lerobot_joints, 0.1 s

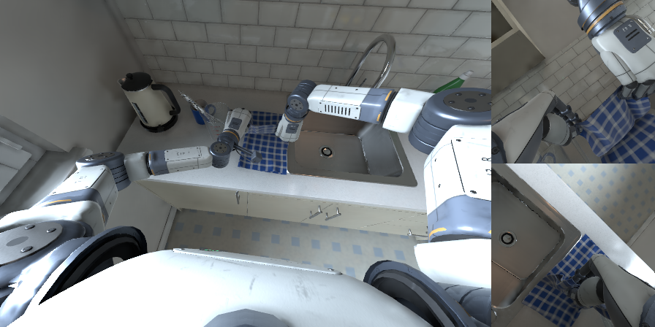R joints 88 25 -110 81 80 -62 -122, 547 -107 1057, 76 3 -65, -65 -3 -76, 0, tips 14 39 125, 22 49 125, 3 48 126, -13 47 122, -27 49 109. L joints 46 37 -83 102 -35 -53 98, 538 49 1076, 66 -15 -74, -72 16 -67, 0, tips 17 -36 124, 23 -50 125, 4 -47 126, -13 -47 122, -28 -49 109. Torso joints 773. Head 7 61. Camera 104 8 1546, 47 6 -88, 12 -99 0
{"right_j1.pos": 87.9, "right_j2.pos": 25.3, "right_j3.pos": -110.3, "right_j4.pos": 80.8, "right_j5.pos": 80.1, "right_j6.pos": -61.6, "right_j7.pos": -122.0, "right_grip.pos": 0, "right_thumb_x.pos": 14.0, "right_thumb_y.pos": 38.9, "right_thumb_z.pos": 124.8, "right_index_x.pos": 22.2, "right_index_y.pos": 49.3, "right_index_z.pos": 125.3, "right_middle_x.pos": 3.2, "right_middle_y.pos": 47.9, "right_middle_z.pos": 125.9, "right_ring_x.pos": -12.6, "right_ring_y.pos": 47.2, "right_ring_z.pos": 121.8, "right_little_x.pos": -27.3, "right_little_y.pos": 48.7, "right_little_z.pos": 108.8, "left_j1.pos": 45.6, "left_j2.pos": 37.5, "left_j3.pos": -82.9, "left_j4.pos": 101.9, "left_j5.pos": -34.8, "left_j6.pos": -52.7, "left_j7.pos": 97.7, "left_grip.pos": 0, "left_thumb_x.pos": 17.1, "left_thumb_y.pos": -36.5, "left_thumb_z.pos": 124.3, "left_index_x.pos": 22.8, "left_index_y.pos": -49.5, "left_index_z.pos": 125.5, "left_middle_x.pos": 4.4, "left_middle_y.pos": -46.8, "left_middle_z.pos": 125.6, "left_ring_x.pos": -13.0, "left_ring_y.pos": -46.8, "left_ring_z.pos": 122.0, "left_little_x.pos": -27.8, "left_little_y.pos": -48.8, "left_little_z.pos": 108.7, "t1.pos": 772.9, "pan.pos": 6.8, "tilt.pos": 61.5}

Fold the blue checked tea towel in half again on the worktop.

{"right_j1.pos": 86.6, "right_j2.pos": 25.0, "right_j3.pos": -112.3, "right_j4.pos": 81.9, "right_j5.pos": 81.7, "right_j6.pos": -61.1, "right_j7.pos": -120.9, "right_grip.pos": 0, "right_thumb_x.pos": 18.3, "right_thumb_y.pos": 67.2, "right_thumb_z.pos": 112.0, "right_index_x.pos": 19.3, "right_index_y.pos": 33.6, "right_index_z.pos": 118.4, "right_middle_x.pos": 4.7, "right_middle_y.pos": 40.1, "right_middle_z.pos": 122.0, "right_ring_x.pos": -12.6, "right_ring_y.pos": 47.2, "right_ring_z.pos": 121.8, "right_little_x.pos": -27.1, "right_little_y.pos": 48.6, "right_little_z.pos": 108.7, "left_j1.pos": 42.6, "left_j2.pos": 37.8, "left_j3.pos": -84.1, "left_j4.pos": 103.3, "left_j5.pos": -35.5, "left_j6.pos": -54.8, "left_j7.pos": 97.6, "left_grip.pos": 0, "left_thumb_x.pos": 17.8, "left_thumb_y.pos": -60.2, "left_thumb_z.pos": 114.5, "left_index_x.pos": 19.5, "left_index_y.pos": -35.6, "left_index_z.pos": 119.9, "left_middle_x.pos": 4.8, "left_middle_y.pos": -40.2, "left_middle_z.pos": 121.9, "left_ring_x.pos": -13.0, "left_ring_y.pos": -46.8, "left_ring_z.pos": 122.0, "left_little_x.pos": -27.7, "left_little_y.pos": -49.2, "left_little_z.pos": 109.2, "t1.pos": 772.8, "pan.pos": 6.8, "tilt.pos": 61.5}
